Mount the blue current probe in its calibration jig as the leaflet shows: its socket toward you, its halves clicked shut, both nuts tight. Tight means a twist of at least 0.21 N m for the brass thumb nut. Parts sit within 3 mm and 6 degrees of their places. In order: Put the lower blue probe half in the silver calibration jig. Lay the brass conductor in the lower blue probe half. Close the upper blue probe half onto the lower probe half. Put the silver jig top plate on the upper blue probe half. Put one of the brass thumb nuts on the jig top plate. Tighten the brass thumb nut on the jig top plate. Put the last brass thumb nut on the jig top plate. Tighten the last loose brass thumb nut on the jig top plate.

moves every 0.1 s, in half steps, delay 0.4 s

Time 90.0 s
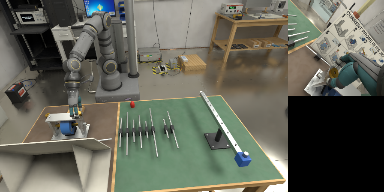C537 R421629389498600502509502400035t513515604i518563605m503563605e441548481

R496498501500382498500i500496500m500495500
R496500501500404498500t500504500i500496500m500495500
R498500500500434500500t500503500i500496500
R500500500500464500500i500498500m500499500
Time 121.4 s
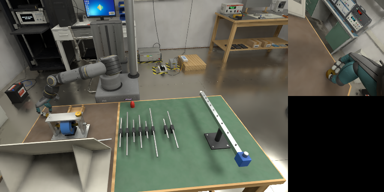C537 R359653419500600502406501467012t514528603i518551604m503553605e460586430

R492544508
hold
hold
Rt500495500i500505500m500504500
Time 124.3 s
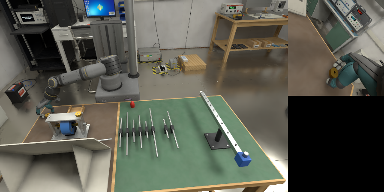C537 R359658419500600502405501467038t513514604i518565605m503565605e459588429

Rt500504500i500496500m500495500
Rt500504500i500497500m500495500
Rt500504500
Rt501514496i500491498m500496498
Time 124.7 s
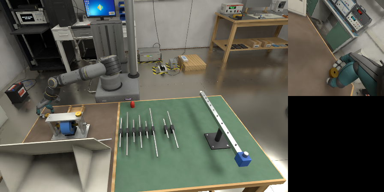C537 R359658419500600502405501467029t513518605i518559605m503561605e459588429

Rt503527490i499483494m500492496
Rt503529488i499482493m500491496
Rt502523491i499484494m501492497
Rt502522492m501491497
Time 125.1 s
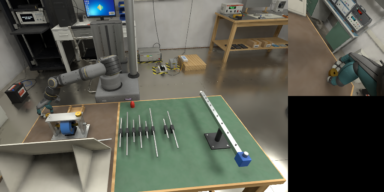C537 R359658419500600502405501467024t513520605i518556605m503557606e459588429

Rt501519494i499486496
Rt501517495i499488496m501492498
Rt501515496i499490497m501494499
Rt501512497i499492498m500495499
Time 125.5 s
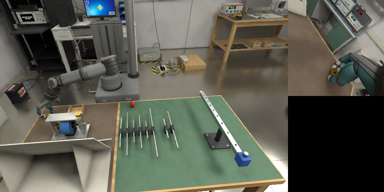C537 R359658419500600502405501467019t513524604i518555605m503556605e459588429

Rt500510497i499493498m500496498
R500494500t500508498i499495499m500497499
R500484500t500507499
R500466500t500509498
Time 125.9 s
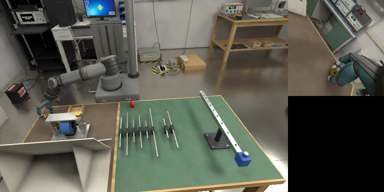C537 R359658419500600502405501467020t513522604i518555605m504556605e459588429

R500446498i499494498
R503432495500498500500t501510498e515486514
R508426490500494500500t501509498e517486514
R517428479500486500500e521484517
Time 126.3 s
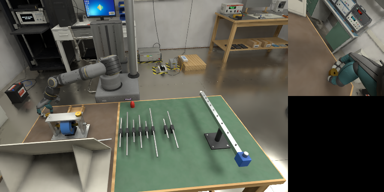C537 R359657419500600502405501467021t513522604i518555605m503556605e459588429

R528434465500476500500t501510498m500496499e522478521
R539442453502468500500e523478524
R547446447502462500500e525476526
R551446444500460498500e523476528
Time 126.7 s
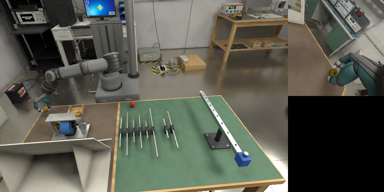C537 R360646418500600501406501466021t512522605i517555605m503556606e461585432

R552448442500460498500
R552448442500460498500
R552448442500460500500t500509498
R550448441498460500500t500508498i500495499e505478522
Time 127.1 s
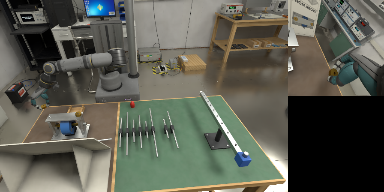C537 R366635411499600502414500450021t513522605i517555605m503556606e466581436

R550450441498458500500e500480516
R547454445500460500500
R544462448500464500500
R536474459500472498500m501497499
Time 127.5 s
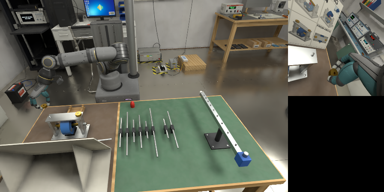C537 R376625400499600502429501430021t513522605i517555605m503556606e469577441

R523490472498482498500
R511500486500490500500
R503502495500496500500
hold
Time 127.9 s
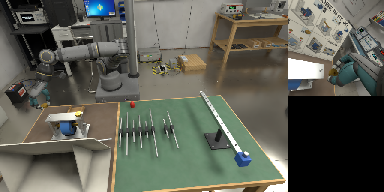C537 R386616389498600502451501413021t513522605i518555605m503556606e469573444

hold
hold
R500500498
B500499500
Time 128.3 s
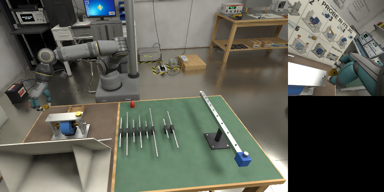C537 R388616386498600502457501410021t513522605i518555605m503556606e468572445

R502500498 B499498500
R504500499 B499497500
R508500500 B499496500
R511500496 B499495500
R511500496 B498494500
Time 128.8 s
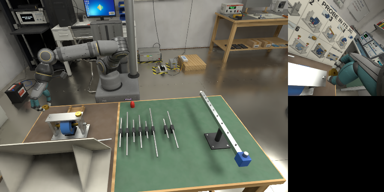C537 R388616386499600502456501410021t513522605i518555605m503556606e468572445

R513498495 B498493500
R515498495 B497492500
R519500496 B497491500
R521500497 B497491500
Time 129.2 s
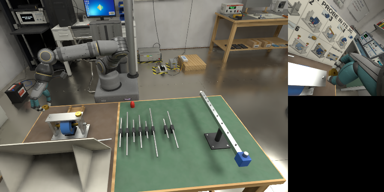C537 R388616386499600502456501410021t513522605i518555605m503556606e468572445

R522500495e518510504 B497490500
R524500493e518512504 B497489500
R526500493e519510506 B497488500
R528500494e521508509 B496487500
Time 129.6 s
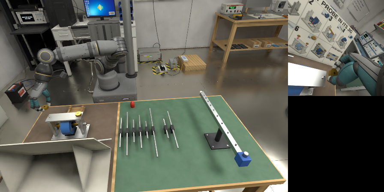C537 R388616386499600502456501410021t513522605i518555605m503556606e466573447

R528498494e521508509 B496486500
R528498494 B496486500
R531500490 B496486500
R535500491 B495485500
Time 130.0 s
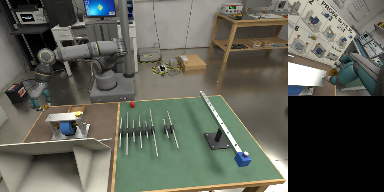C537 R388616386499600502456501410021t512522605i518555605m503556606e465574449

R534500493 B495484500
R534498493 B495484500
R535500491 B495484500
R537500492e520516511 B495484500
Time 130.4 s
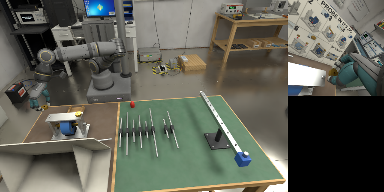C537 R388616386499600502456501410021t512522605i518555605m503556606e462576453

R537500492e520516511 B495483500
R537498490e520516511 B495483500
R537498490e520512513 B495483500
R537500492e518512512 B495483500
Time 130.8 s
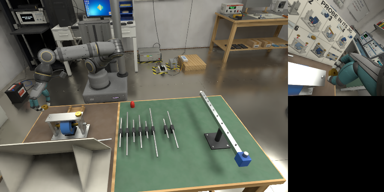C537 R387616387499600502456501410021t512522605i518555605m503556606e459578457

R537500492e517512514 B495482500
R537500492e516512512 B495482500
R537498490e516512512 B495483500
R537500492e516512512 B494484500
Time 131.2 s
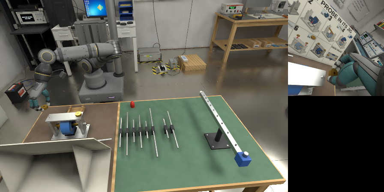C537 R387616386499600502456501410021t512522605i518555605m503556606e456581461

R537500492e516512512 B495484500
R534500493e514512511 B495483500
R535500489 B495484500
R535500491 B495484500
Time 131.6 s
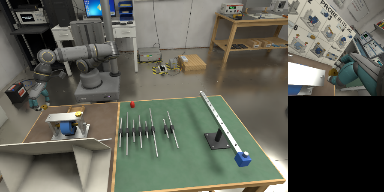C537 R387616386499600502456501410021t512522605i518555605m503556606e452583464

R534498493 B496485500
R530500492 B496485500
R528498492 B496486500
R528498492 B496487500
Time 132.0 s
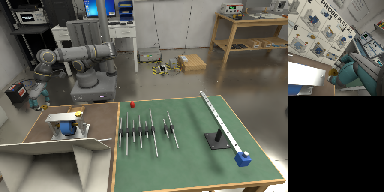C537 R387616387499600502456501410021t512522605i518555605m503556606e448585467

R528498494 B496488500
R526500493e509514506 B496488500
R524500495 B496489500
R522500495 B497490500
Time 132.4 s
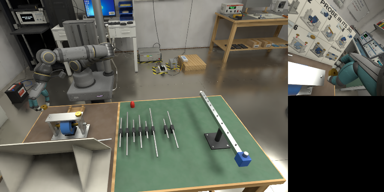C537 R386616387499600502456501410021t512522605i518555605m503556606e443586471

R522500495 B497490500
R518500494 B498491500
R513500495 B498492500
R513500497 B498494500
